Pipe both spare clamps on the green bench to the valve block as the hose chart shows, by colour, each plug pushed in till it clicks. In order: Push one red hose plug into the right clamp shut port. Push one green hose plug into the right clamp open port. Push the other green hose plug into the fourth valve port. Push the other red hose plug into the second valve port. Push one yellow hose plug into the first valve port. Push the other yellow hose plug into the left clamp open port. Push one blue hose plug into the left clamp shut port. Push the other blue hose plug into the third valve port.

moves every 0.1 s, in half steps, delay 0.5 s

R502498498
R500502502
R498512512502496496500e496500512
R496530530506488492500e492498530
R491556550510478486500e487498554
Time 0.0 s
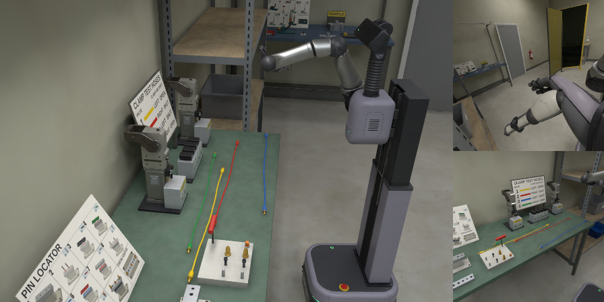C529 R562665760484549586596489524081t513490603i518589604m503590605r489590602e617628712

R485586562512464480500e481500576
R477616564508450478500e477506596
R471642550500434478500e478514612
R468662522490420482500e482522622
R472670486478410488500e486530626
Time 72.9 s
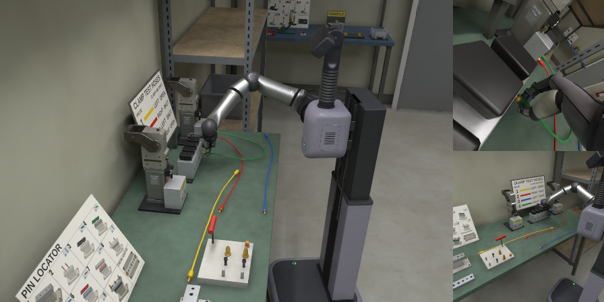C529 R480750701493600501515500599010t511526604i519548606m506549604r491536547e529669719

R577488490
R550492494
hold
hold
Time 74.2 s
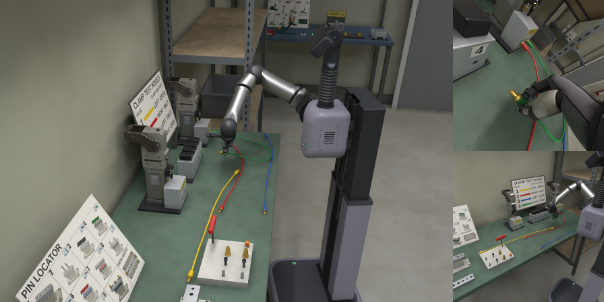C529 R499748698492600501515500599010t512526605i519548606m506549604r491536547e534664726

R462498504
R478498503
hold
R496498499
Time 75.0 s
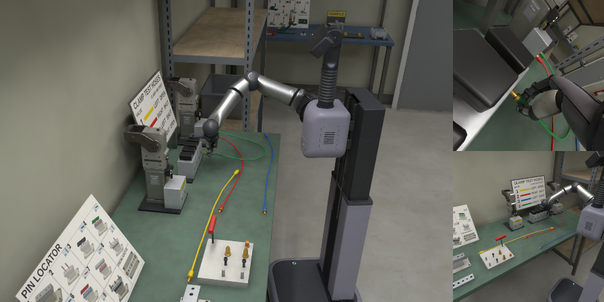C529 R482750701495600501516500599010t512526605i519548606m506549604r491536547e529669720

R498498500
hold
R496498499
R496498499
R494498499
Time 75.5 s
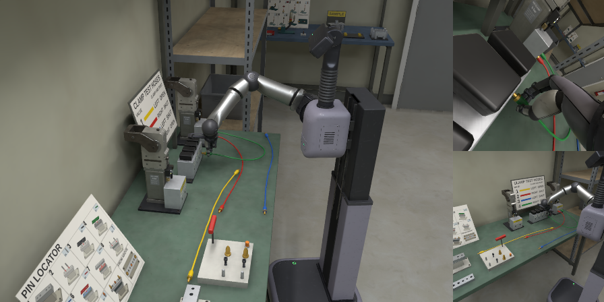C529 R481750701494600501516500599010t512526605i519548606m506549604r491536547e529669720

R492498499
R492498499
R490498500
R489498498
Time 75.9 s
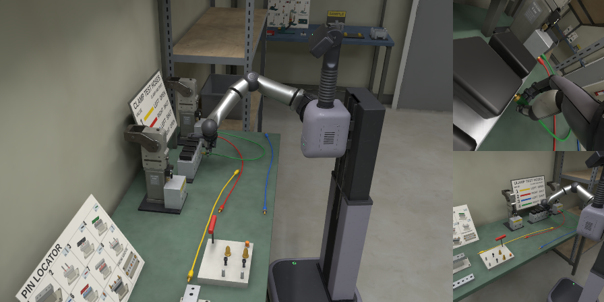C529 R480750701494600501516500599010t512526605i519548606m506549604r491536547e529669719

hold
hold
R494498499
hold
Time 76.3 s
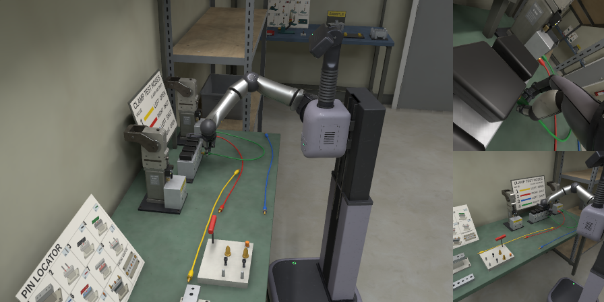C529 R479750701494600501516500599010t512526604i519548606m506549604r491536547e529670719

hold
hold
R495498497t505526489i498485494m499490496
R493498495t507537480i497479490m498485492
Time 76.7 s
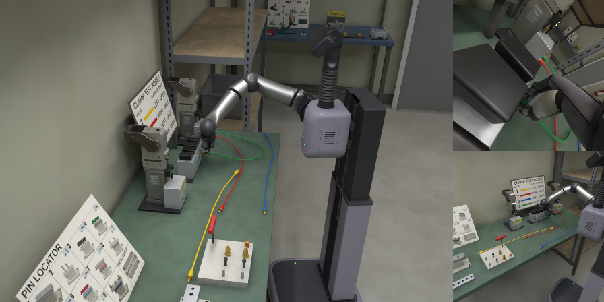C529 R478750701494600501516500599010t512526605i519548606m506549604r491536547e529670718

R493498493t507538479i497478489m498484492
R491498493t507538479i496477489m497482491
Rm495482490
hold
hold
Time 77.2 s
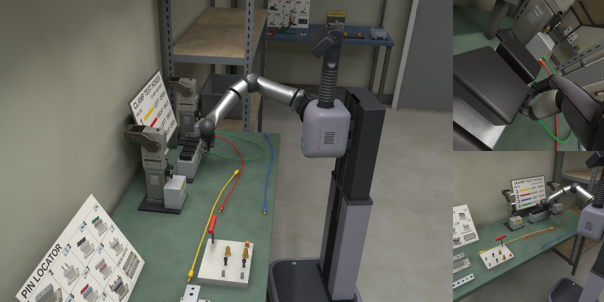C529 R478750701494600501516500599010t512526604i519549606m506549605r491536547e528670718

R491496495500498502500
hold
R487498496
R483498495
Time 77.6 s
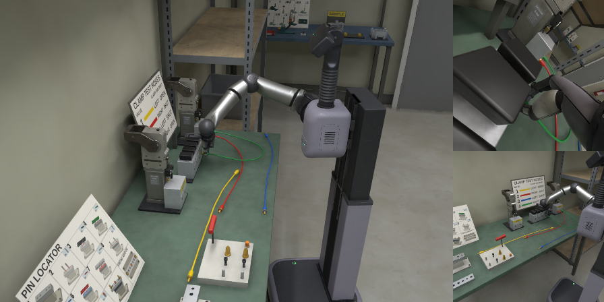C529 R478750701495600501517500599009t513527604i520549606m507549605r491536547e528671717

R479498495
R477496494
R472496492
R470496491t506538478i495478489
R468498491
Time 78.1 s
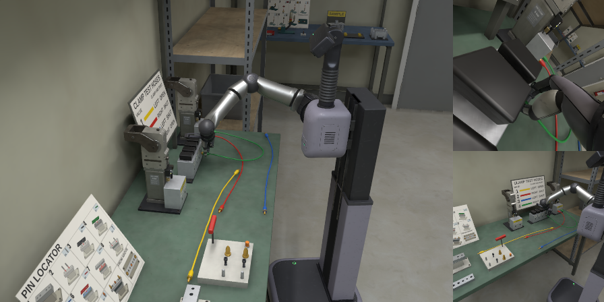C529 R478750701495600501516500599009t512527604i521549606m506549605r491536547e528671717

R472496490500498500500
R472496490
hold
hold
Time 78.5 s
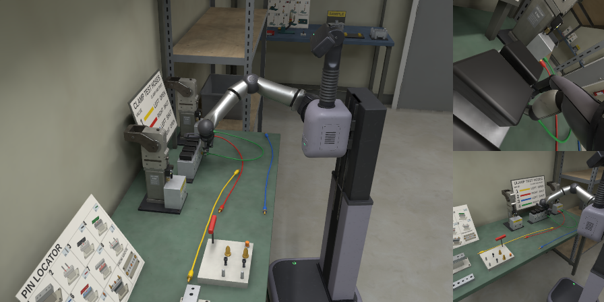C529 R476750701495600501517500599009t511527604i520549606m506549605r491536547e527672716

hold
hold
R487496494
R498498498499498506500
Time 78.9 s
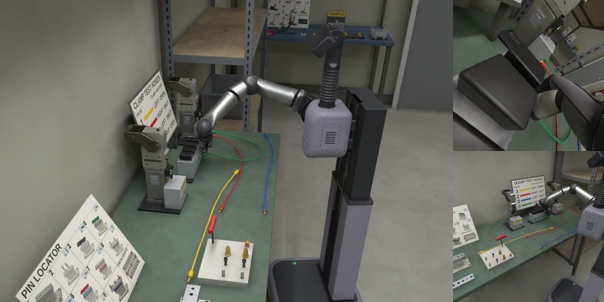C529 R476750701497600501517499599009t509528604i520550606m506550606r491536547e527673715

R506498501
R510498500
R508498501
hold
hold
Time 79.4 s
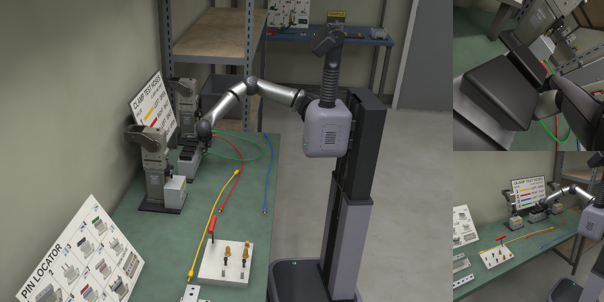C529 R476750701496600501517499599009t509529604i520550606m506550606r491536547e527672715

hold
hold
Rt502520492i497488495m498490495
Rt500501500i499500500m500499500
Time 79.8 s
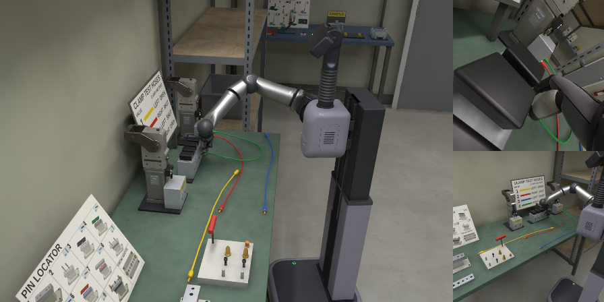C529 R476750701494600501516500599009t511528604i521550606m506550605r491536547e528671717

Rt500499500i500502500m500501500
Rt500498500i500503500m501503500
Rt500498499i500504499m500504499
Rt500494499i500508499m500507499r500499502
Rt501495500i500506500m499505500r500499504
Rt501497500i500503500r500499505
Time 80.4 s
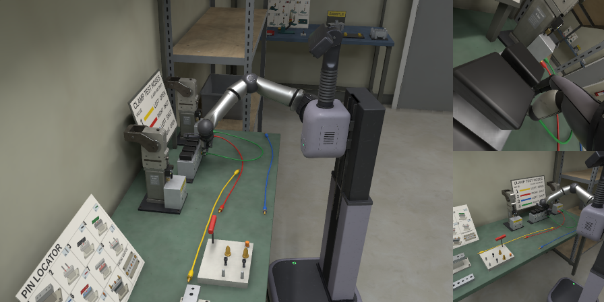C529 R476750701494600501516500599012t511526604i520550606m506550606r491536547e528671718

R502490498t501500501r500499505
R504474497r500499504
R512454496501500506500r500499503
R523436494503500518500t500501500r500500502
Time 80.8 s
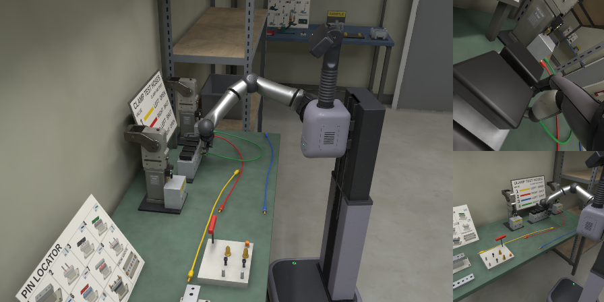C529 R477750701494600501516500599021t511522604i520556605m506556605r491535548e528671718

R535430492505500534500
R541434491508500551500r500500501
R541442491510500563500
R541450491511500569500e536458525
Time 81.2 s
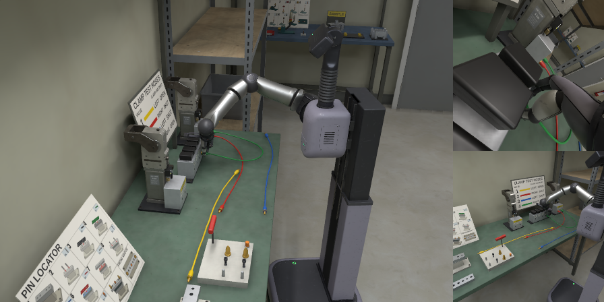C529 R477747701494600501516500599024t512521605i520558606m506558605r491534554e529669718

R537454492511500571500e529466516
R533456491511500569500e519474505
R527458492510500565500
R521460493509500555500
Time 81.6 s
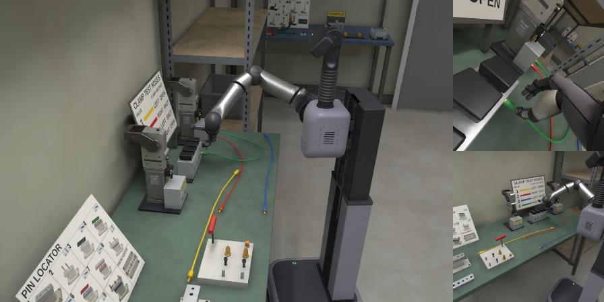C529 R481738701475597504516500599024t512521605i520558606m506558605r491534555e535660723

R515466496506500540500
R508478497504500524500
hold
R502496498
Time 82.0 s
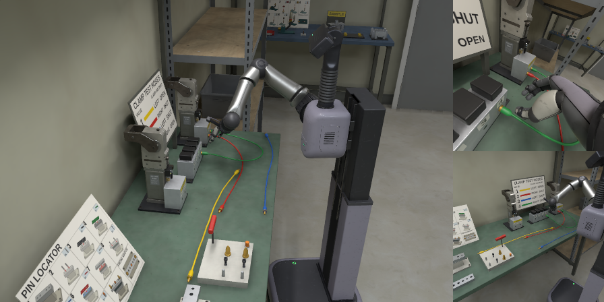C529 R485730700441580510516500599024t512521604i520558606m506558605r491534555e539655725

hold
hold
R505502471500496498500
R508506438501490494500
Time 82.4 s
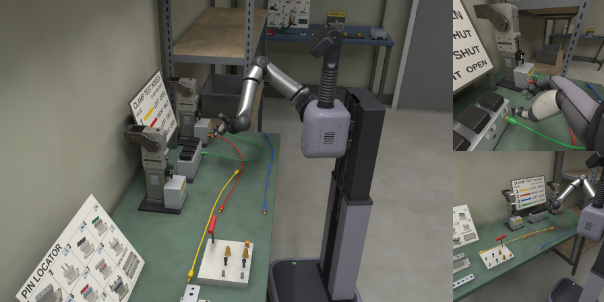C529 R487725700425565512516500599024t512521604i520558606m506558605r491534555e539653724

R514512399500482488500
R518516372499474484500
R520518355501466480500
R522520347500460474500
R522522345503452469500
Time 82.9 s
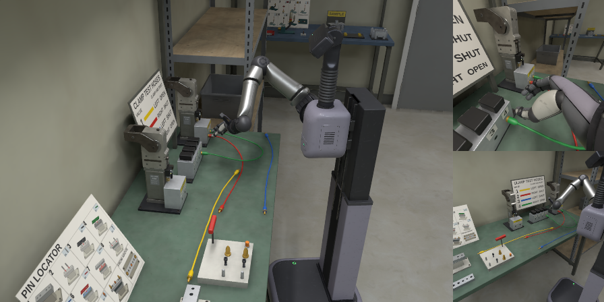C529 R488725697425565510514500599024t512521604i520558606m506558605r491534555e538653722

R522524345505444465500
R521526349508438462500
R517526353512434462500
R515528364516434461500e486524437
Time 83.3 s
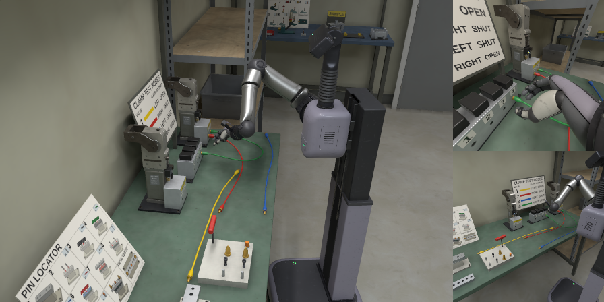C529 R490728678430571501501499600024t512521604i520558606m506558605r491534555e533654709

R512528373518432463500
R512528383523432466500
R511528391525432468500
R510532399530432471500
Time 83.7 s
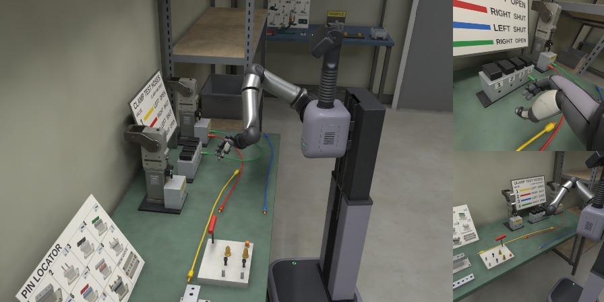C529 R494732654447583485471499596024t512521604i520558606m506558605r491534555e530656696

R509534405532432473500
R509538414535432476500
R508542422533436481500
R508550436526448486500
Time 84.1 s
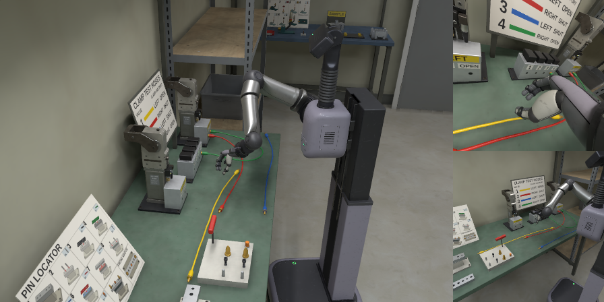C529 R496737634472594480439498579024t512521604i520558606m506558605r491534555e529660686

R507552452519464491500
R505538471
R504522485
hold
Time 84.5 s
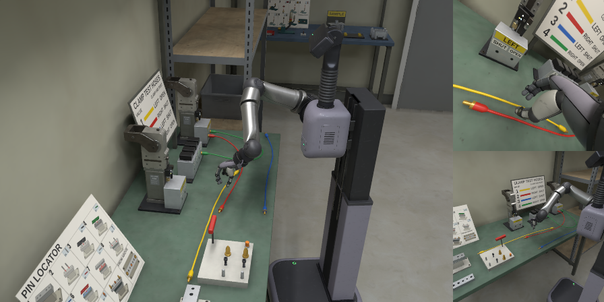C529 R498743619492599491414498551024t512521604i520558606m506558605r491534555e529665676

hold
hold
hold
hold
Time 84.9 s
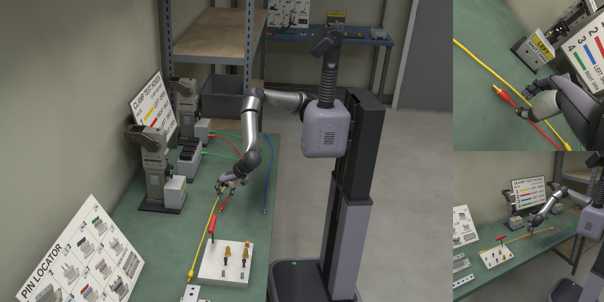C529 R499750612498600501406498533024t512521604i520558606m506558605r491534555e529670670

hold
R500498502
hold
hold
R502500502
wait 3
R492508485
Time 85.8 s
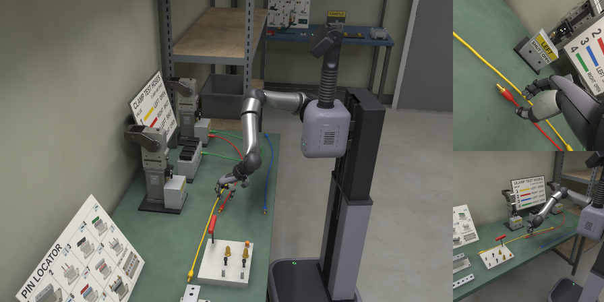C529 R499751612498600501406498533024t512521604i520558606m506558605r491534555e529670670

R481518473
R481532467e498550476
R483540472e495558483
R492542485e494552489
R497536492e497536494
R500524498
hold
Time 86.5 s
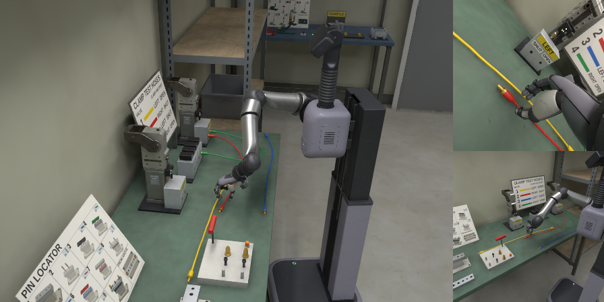C529 R498753610498600501406498533024t512521604i520558606m506558605r491534555e530673667

hold
Rt501500500
hold
hold
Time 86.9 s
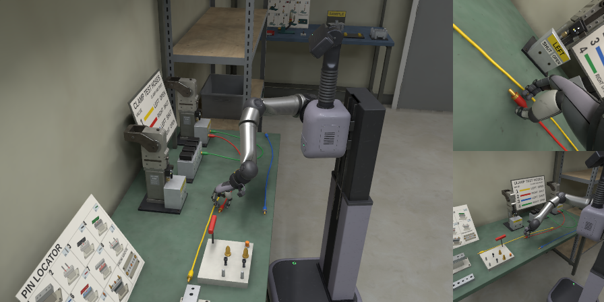C529 R496759607498600501406498533024t512521604i520558606m506558605r491534555e529680666

Rt501504501i500494500m500495500
hold
Rt501504500i500494500m500494500
Rt501507500i500493500m500494500
Rt501508500i500494500m500494500
Ri500493500m500494500
